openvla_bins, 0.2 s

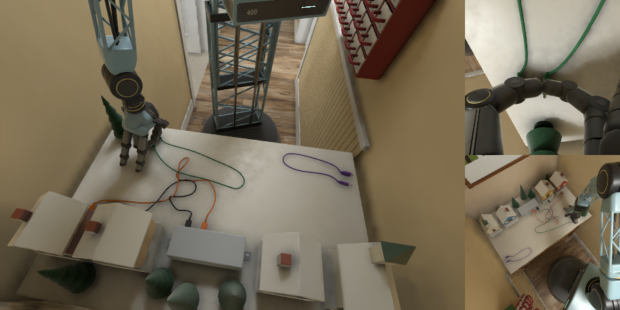R -296 -50 803, -2 54 84, -42 76 -50, 0, tips 0 -12 158, 30 117 163, 0 9 161, -30 122 160. Base. Camera 676, 2 -54 -84

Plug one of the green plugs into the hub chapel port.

128 129 130 127 127 129 0 128 128 128 128 128 128 128 128 128 128 128 128 128 128 128
